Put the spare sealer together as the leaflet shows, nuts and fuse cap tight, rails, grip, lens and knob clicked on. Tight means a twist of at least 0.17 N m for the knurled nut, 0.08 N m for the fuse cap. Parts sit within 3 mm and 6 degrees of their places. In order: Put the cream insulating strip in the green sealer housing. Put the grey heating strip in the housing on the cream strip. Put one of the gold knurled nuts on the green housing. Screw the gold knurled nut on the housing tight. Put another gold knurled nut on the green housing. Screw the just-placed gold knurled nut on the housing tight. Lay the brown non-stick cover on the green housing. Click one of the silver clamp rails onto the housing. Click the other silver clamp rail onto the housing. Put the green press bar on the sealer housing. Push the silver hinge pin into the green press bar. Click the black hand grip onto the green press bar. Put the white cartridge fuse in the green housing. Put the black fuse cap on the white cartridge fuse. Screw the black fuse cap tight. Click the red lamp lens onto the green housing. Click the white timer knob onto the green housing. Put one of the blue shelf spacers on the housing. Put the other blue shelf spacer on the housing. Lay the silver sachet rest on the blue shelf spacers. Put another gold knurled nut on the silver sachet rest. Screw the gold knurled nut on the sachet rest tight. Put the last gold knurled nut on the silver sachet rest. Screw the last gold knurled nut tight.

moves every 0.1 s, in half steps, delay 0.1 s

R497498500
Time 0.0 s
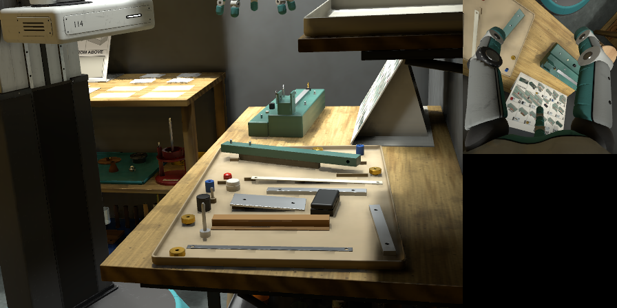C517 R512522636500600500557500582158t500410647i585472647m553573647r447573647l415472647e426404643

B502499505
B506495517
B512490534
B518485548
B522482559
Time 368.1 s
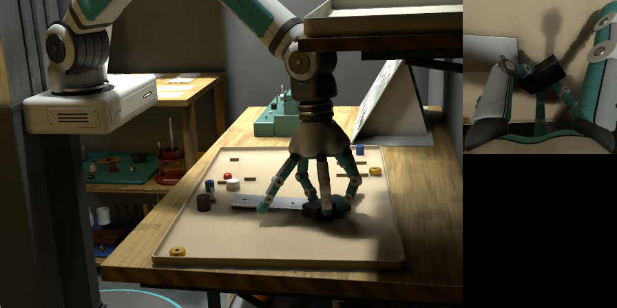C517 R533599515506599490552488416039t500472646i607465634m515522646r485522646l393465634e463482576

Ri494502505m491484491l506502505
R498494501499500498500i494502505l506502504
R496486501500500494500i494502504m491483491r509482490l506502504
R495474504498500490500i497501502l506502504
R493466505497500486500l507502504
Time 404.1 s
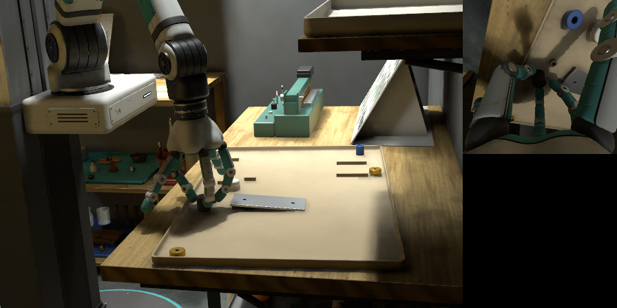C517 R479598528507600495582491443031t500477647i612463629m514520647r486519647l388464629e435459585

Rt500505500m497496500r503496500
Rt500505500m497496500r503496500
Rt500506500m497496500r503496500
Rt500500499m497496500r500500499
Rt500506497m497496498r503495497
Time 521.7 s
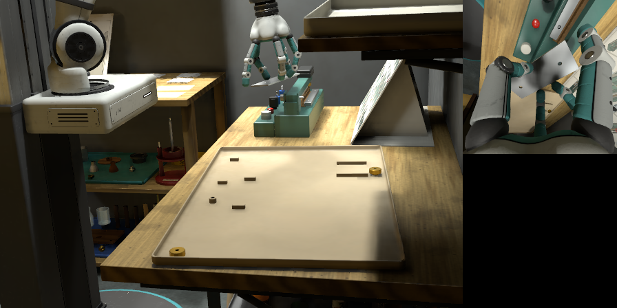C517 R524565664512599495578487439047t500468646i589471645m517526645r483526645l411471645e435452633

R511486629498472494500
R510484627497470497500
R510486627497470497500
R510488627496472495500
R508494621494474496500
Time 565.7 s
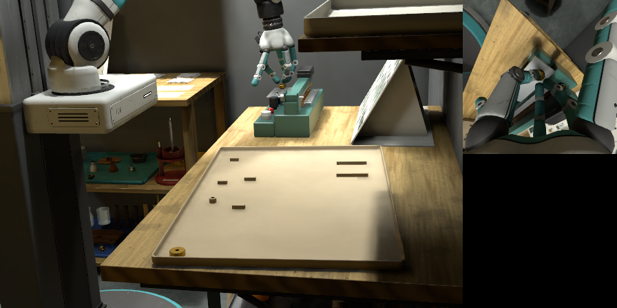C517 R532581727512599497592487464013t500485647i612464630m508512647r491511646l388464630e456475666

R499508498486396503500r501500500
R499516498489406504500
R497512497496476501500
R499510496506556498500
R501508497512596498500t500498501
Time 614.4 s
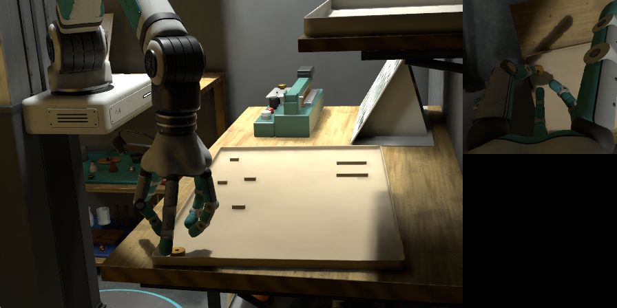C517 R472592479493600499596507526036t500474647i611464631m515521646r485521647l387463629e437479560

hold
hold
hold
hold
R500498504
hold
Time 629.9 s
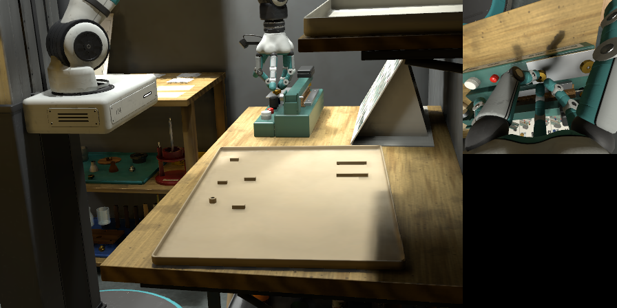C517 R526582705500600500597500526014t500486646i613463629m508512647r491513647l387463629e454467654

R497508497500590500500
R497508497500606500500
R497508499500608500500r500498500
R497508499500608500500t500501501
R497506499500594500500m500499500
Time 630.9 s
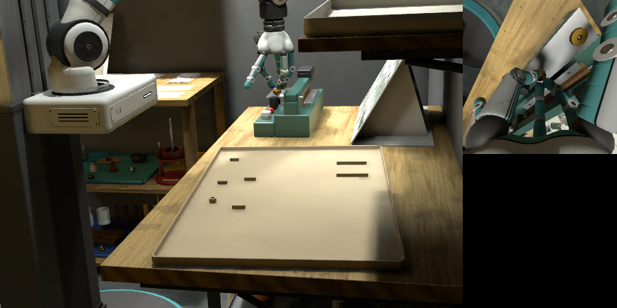C517 R526579705500600500596500472011t500487647i613463629m508511647r492511646l387463629e453466654

R497518499500394500500
R497522499500434500500
R497512499500518500500m500501500
R494510496498582501500m502502502
R494510496498604501500t500500501
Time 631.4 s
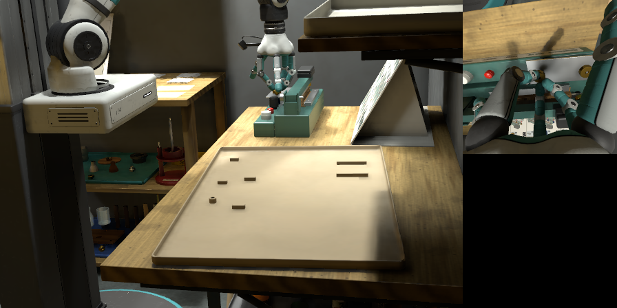C517 R527582705501600501599499512010t500486646i613463629m507509645r492511647l387463629e454467654

R495508498501608502500m502503503
R495508498501610502500m502504503
R496508495501604502500
R497498497498536501500m502505503
R495486498498452501500t500498501
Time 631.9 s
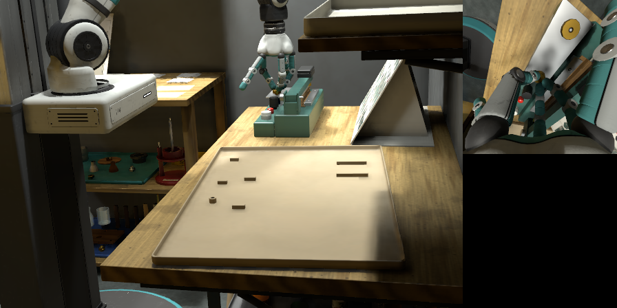C517 R527581705501600500570500428010t500487646i613463629m508509645r492512647l387463629e454467654

R497482497500406500500m502505503
R499486496500396500500t500499500m501501501
R497500499500394500500t500500499m499498499
R498516501500394500500
R497522499500420500500
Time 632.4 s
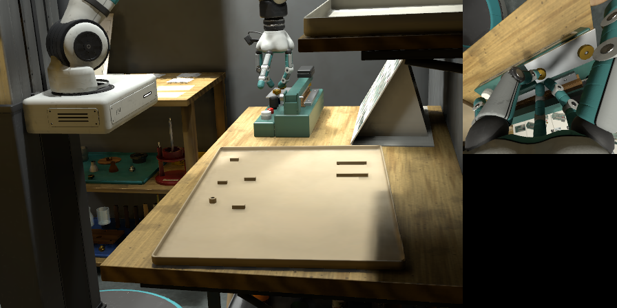C517 R526580705500600500600500508014t500486647i613463629m509513648r492512647l387463629e454467654

R497514499500500500500
R497508497500574500500
R497508497500604500500
R497508497501608502500t500501501
R495508498501608502500
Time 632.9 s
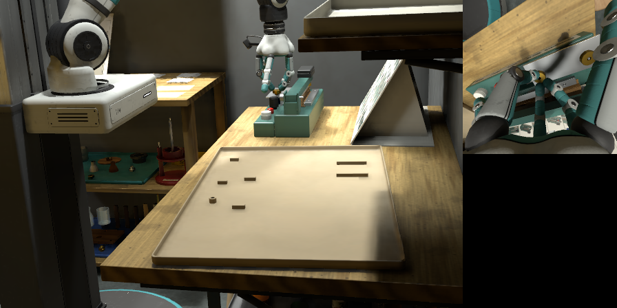C517 R527582705501600500599499486012t500485646i613463629m508511646r492511646l387463629e454467654

R495508498501608502500
R497500499498554501500
R497486499498468501500
R497480499500412500500
R497484497500396500500
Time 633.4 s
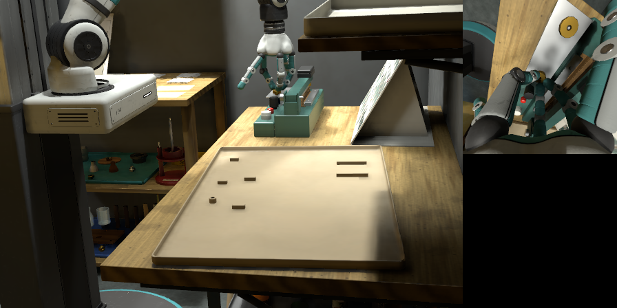C517 R526581705500600500579500439012t500486647i613463629m508512647r492512647l387463629e454467654

R497498497500394500500
R499514498500394500500
R499522498500410500500
R497516499500484500500
R497508499500562500500
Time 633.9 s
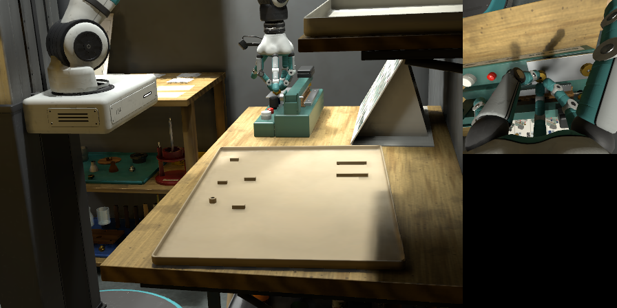C517 R527582705500600500596500529012t500486647i613463629m507511646r492512647l387463629e454467654

R497508499500600500500t500499500m501500500
R497508499500608500500r500499500
R497508499500608500500
R497508499500608500500t500499500
R497502499500568500500
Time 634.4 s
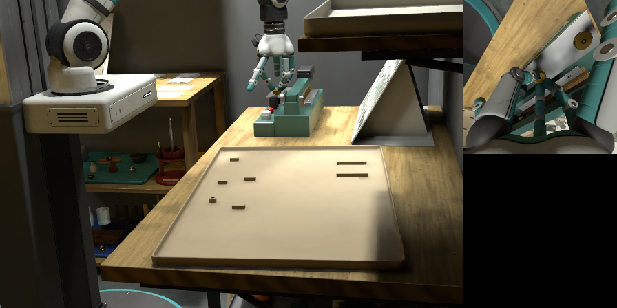C517 R526582705501600500588500452012t500486647i613463629m508511646r492511646l387463629e454467654

R497490499500484500500
R497480499500420500500
R497482499500398500500
R497492499500402500500t500501500
R497498499500440500500
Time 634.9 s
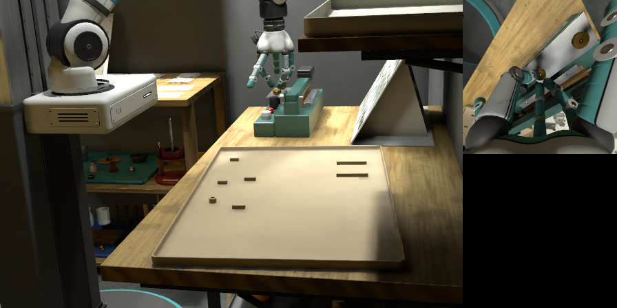C517 R526579705500600500598500480012t500485646i613463629m508511646r492511647l387463629e453466654

R499498498500478500500
hold
hold
R497510499500458500500
R497522499500418500500
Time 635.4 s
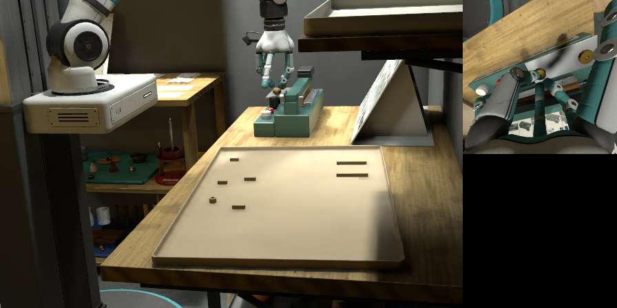C517 R527580705500600500600500502011t500486646i613463629m508511646r492511647l387463629e454467654

R497520499500468500500
R497508497500550500500r500501500
R497508499500596500500
R497508499500608500500
R497508499500608500500t500499501
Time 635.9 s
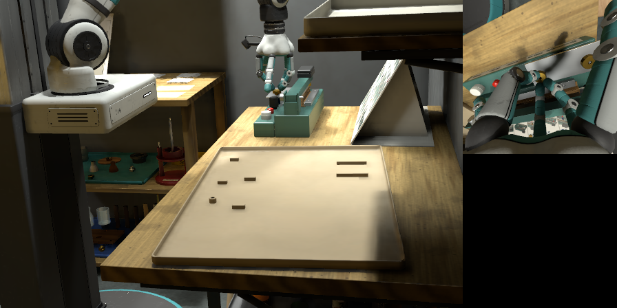C517 R526582705500600500599500484011t500487646i613463629m508511646r492511646l387463629e454467654

R497508499500608500500
R497504499500582500500m500500501
R497492499500502500500t500498501r500500501
R497482499500430500500
R497482499500400500500t500499500
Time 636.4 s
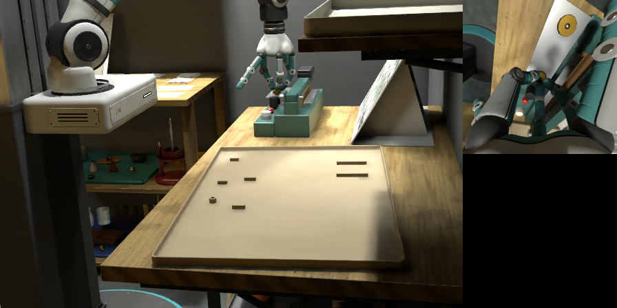C517 R526581705500600500575500434012t500486647i613463629m508512647r492512646l387463629e454467654

R499490496500394500500
R499506496500394500500m500500499
R497522499500396500500t500501500
R497522499500450500500
R497510497500536500500r500500499
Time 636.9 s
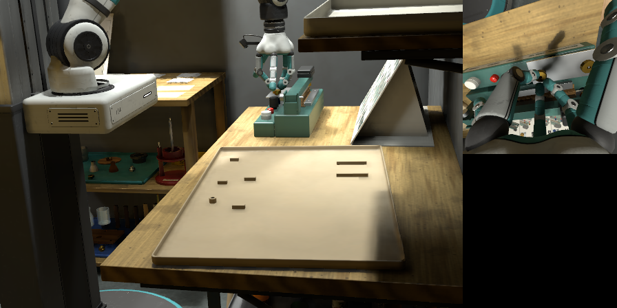C517 R527582705500600500595500530011t500486647i613463629m506510645r492511647l387463629e454467654

R495508498500590500500m502501502
R495508498500606500500
R497508497501608502500m502502503
R497510497501608502500
R497508497501594502500t500499500
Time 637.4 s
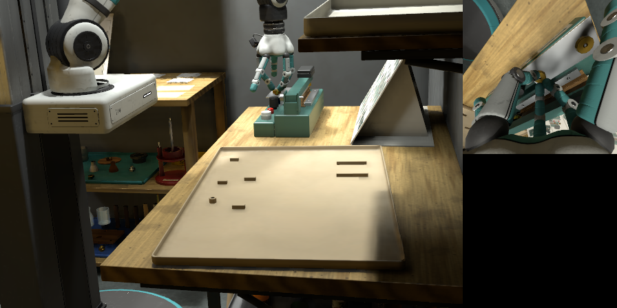C517 R527582705501600501587500450010t500487647i613463629m507510645r492511646l387463629e454467654

R495496498498520501500m503504503
R495484498498440501500
R497482499500404500500m503504503
R499488498500396500500m500501500
R497504499500394500500m499499499
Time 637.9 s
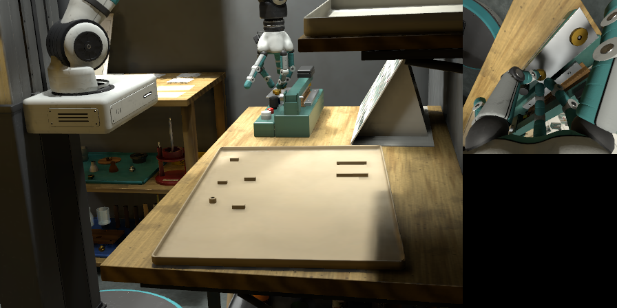C517 R526579705500600500596500472014t500486647i613463629m510513648r492511646l387463629e453466654

R497518499500394500500
R497522499500434500500
R497512499500518500500m499499499
R497508497500582500500
R497508497500606500500t500501500r500500501
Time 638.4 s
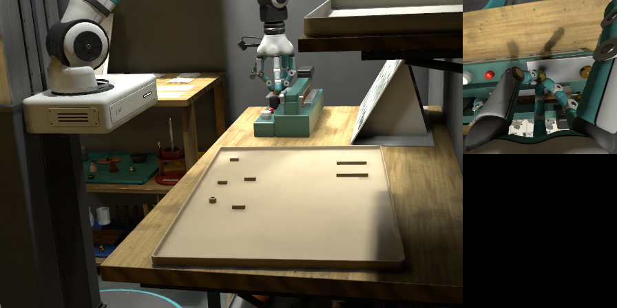C517 R527582705501600500599499512012t500486647i613463629m509511646r492511646l387463629e454467654

R497506497501608502500
R497506497501608502500
R497506499501604502500
R496496500500536500500m499501501r499501501
R497484499500452500500
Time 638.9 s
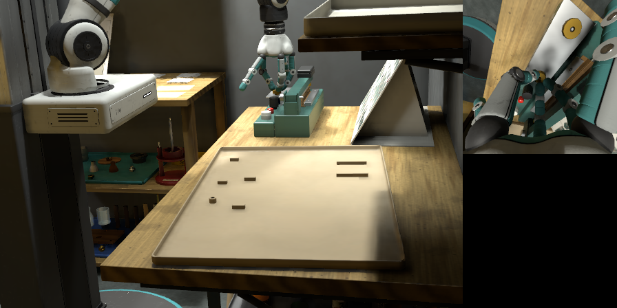C517 R527582705500600500570500428012t500486647i613463629m509511646r492511646l387463629e454467654

R497480499500406500500
R497486497500396500500
R497500499500394500500m500499499
R499516498500394500500
R499522498499420498500
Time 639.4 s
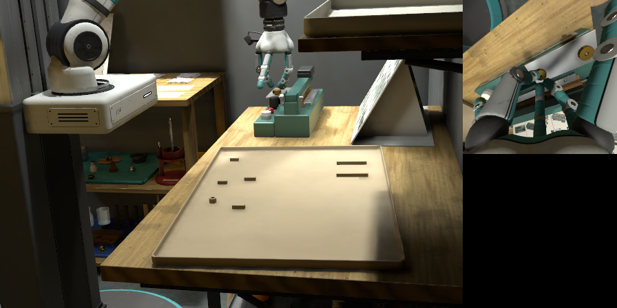C517 R526580705500600500600500508012t500486647i613463629m508511647r492512647l387463629e454467654

R497514499499502498500
R496508500500574500500
R497508499501602502500m500501501
R497508499501608502500
R497508499500610500500t500499501
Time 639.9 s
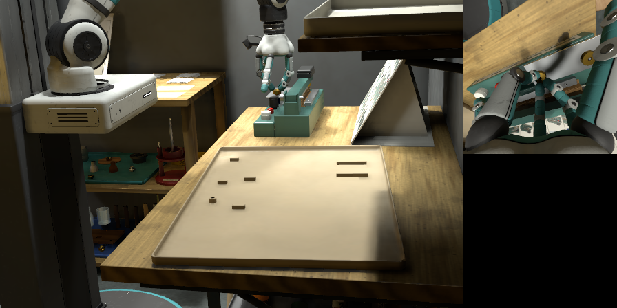C517 R526582705500600500597500476011t500487646i613463629m508511646r492511647l387463629e454467654

R497508499500608500500
R497500499500552500500
R497488499500466500500r501500500
R497480499500412500500
R497484497500398500500
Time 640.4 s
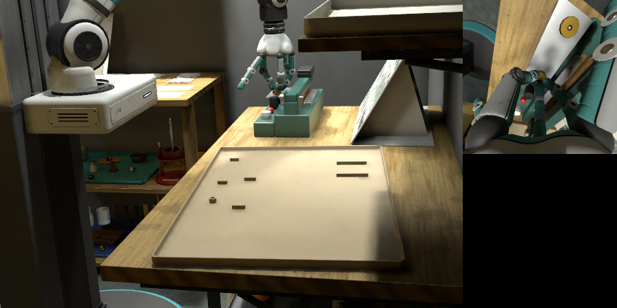C517 R526581705500600500585500447012t500486647i613463629m508511647r492512647l387463629e453466654

R499498498500396500500
R499514498500394500500
R497522499500408500500
R497516499500482500500
R497508497500562500500t500500499m501500500
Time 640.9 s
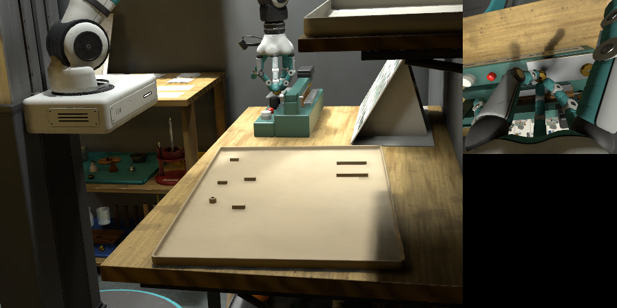C517 R527582705500600500595499531012t500486647i613463629m507512647r492512647l387463629e454467654

R497508499500600500500r499500500
R497508499500608500500
R497508499501610502500t500501500
R497508499501610502500r499500500
R497502499500568500500m501500501
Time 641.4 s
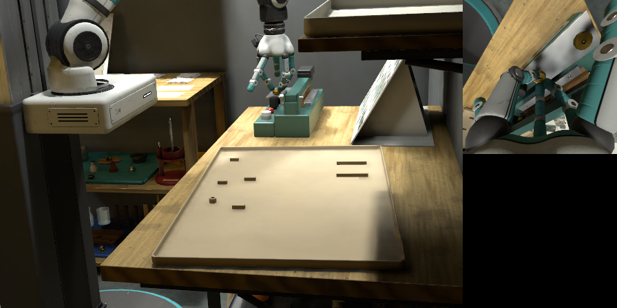C517 R527582705500600500582500443012t500486646i613463629m507511646r492511646l387463629e455467654

R497490499500484500500
R497480499500420500500m502500501
R497482497500398500500m501500500
R497494497499394498500m500500499
R497510499499394498500m499500500r501500500
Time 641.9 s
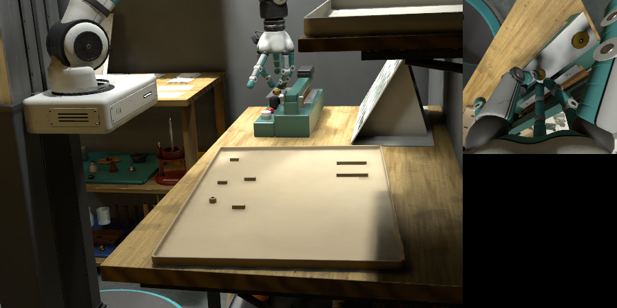C517 R526580705500600500598500480012t500486646i613463629m509511647r491511647l387463629e453466654

R498522501500400500500
R497518499500466500500
R497508497500550500500
R497508497501596502500
R497508497501608502500
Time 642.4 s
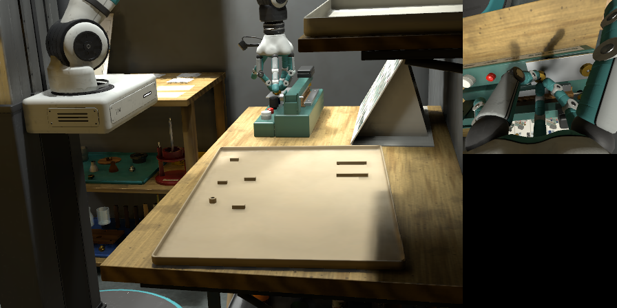C517 R526582705501600501599499514011t500486646i613463629m508511646r492511646l387463629e454467654

R497508497498610501500t500499500
R497508497498608501500m500502500
R497504497501582502500
R497492497501502502500m500502501
R497480497500430500500r499500500
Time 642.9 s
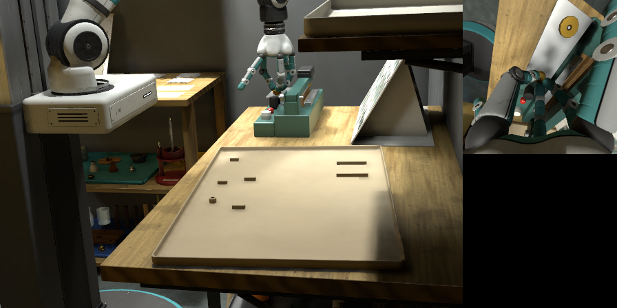C517 R526582705500600500571500430012t500486646i613463629m508511646r492511646l387463629e454467654

R497480499500400500500
R497490499500398500500m500499500
R497498499500430500500
R497498499500472500500
hold
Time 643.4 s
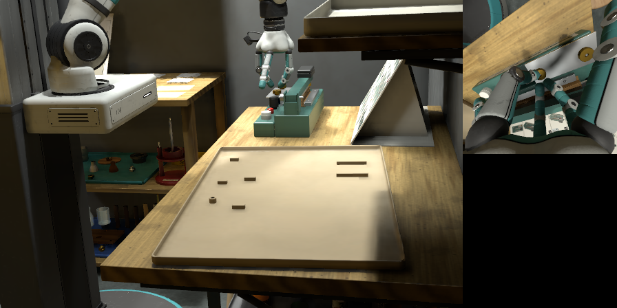C517 R526580705500600500600500497013t500486646i613463629m508512647r492511646l387463629e453466654

hold
R497512499500456500500
R497524499500416500500
R497520499500468500500
R497508497500552500500
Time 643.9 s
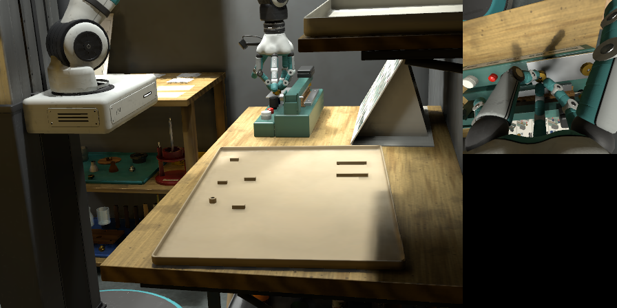C517 R526582705500600500596500529012t500486646i613463629m508511646r491511646l387463629e454467654

R497508497500596500500t500501500r501501501
R497508497500608500500m500502501
R495508498501608502500
R496508500501608502500m500503501
R497504499500582500500
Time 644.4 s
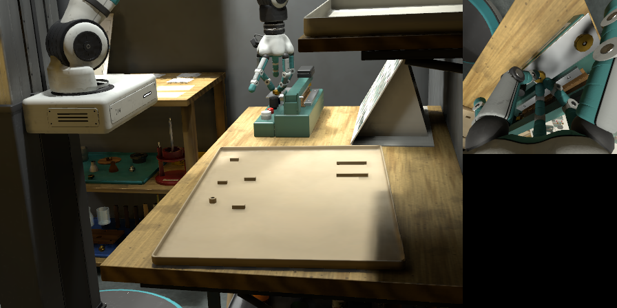C517 R527582705501600500590500455011t500486646i613463629m509510646r492511646l387463629e454467654

R497492499500502500500
R497482499500430500500r499500501
R497482497500400500500
R497490497500394500500m500499500
R497506499500394500500r500499499
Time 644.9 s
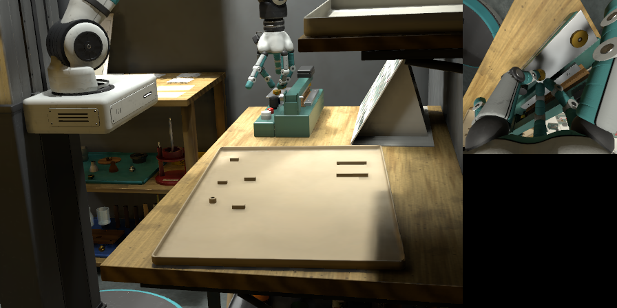C517 R526580705500600500597500476013t500486646i613463629m508512647r492512647l387463629e453466654

R500520500500396500500
R497520499498450501500
R495512498500536500500
R495510498500590500500r500502502
R496510500501606502500t500499501r499502502
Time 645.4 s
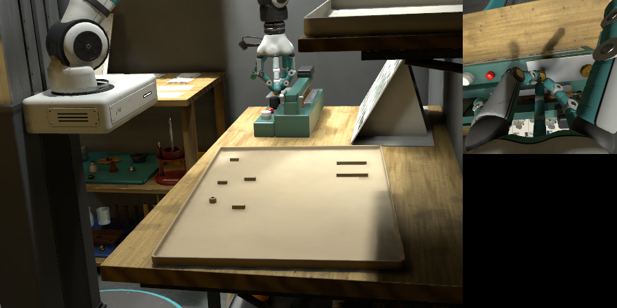C517 R527582705501600500600499508010t500487646i613463629m509511647r493510645l387463629e454467654

R496510500501608502500r498502503
R495510498501610502500r497503503
R496508500501594502500t500498501
R496496500500520500500
R496484500500440500500r496504503
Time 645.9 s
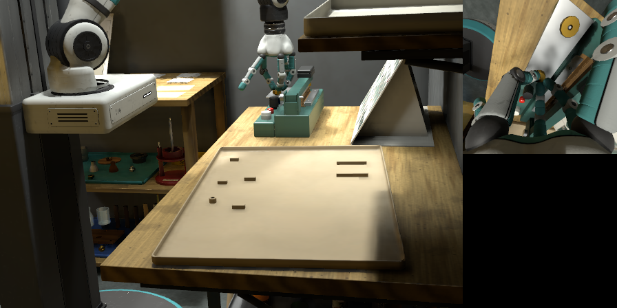C517 R527582705500600500570500429011t500487647i613463629m509511647r493510646l387463629e454467654

R495482498500402500500
R497490497500394500500t500501500r499500500
R497504499500394500500r501498499
R500518500500394500500
R499522498500434500500
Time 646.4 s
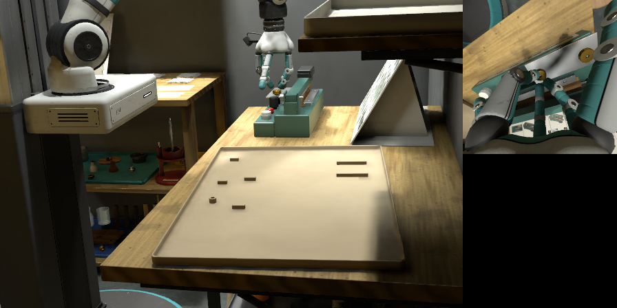C517 R526581705500600500599500512013t500486647i613463629m509511647r491512647l387463629e454467654

R497512499500520500500
R497510497500584500500r501500500
R497510499501604502500t500499500
R497510499501608502500
R497510499500608500500m499501500
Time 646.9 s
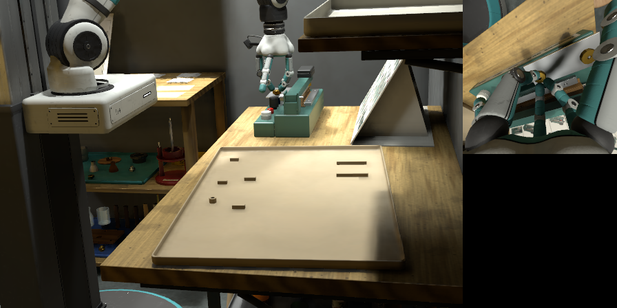C517 R527582705500600500596500472012t500486647i613463629m509511647r491512647l387463629e455467654

R496508500500602500500r501500500
R496498500500536500500
R497486499500452500500m499501500
R497480499500408500500r501499499
R497486497500396500500
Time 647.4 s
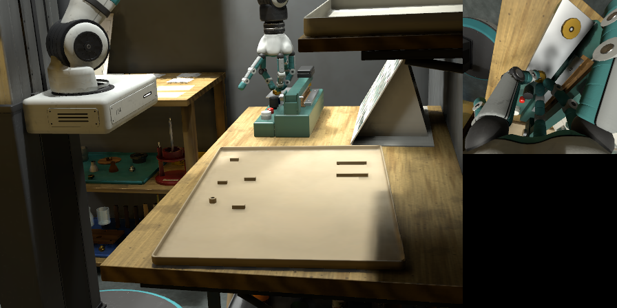C517 R526581705500600500587500450012t500486647i613463629m508512647r492512647l387463629e454467654

R497500497500394500500
R499516498500394500500
R500522500500420500500r500500501
R497514499500500500500
R495510498500574500500r500503502
